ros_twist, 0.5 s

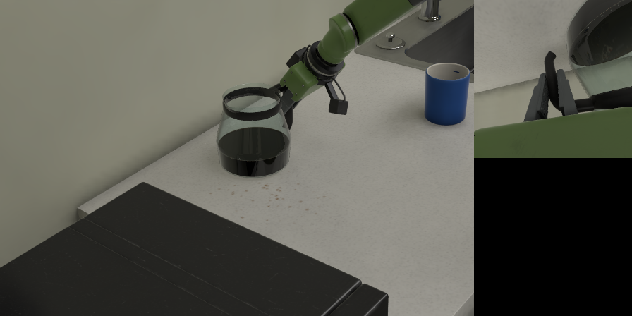R 604 -29 973, 62 -1 -79, 2 100 0, 16. Camera -212 968 1638, 59 -63 -51, -75 -65 -7

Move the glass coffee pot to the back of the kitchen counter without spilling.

twist: {linear: {x: 0.002, y: 0.000, z: -0.005}, angular: {x: -0.04, y: 0.00, z: 0.02}}
gripper: {position: 0.033}
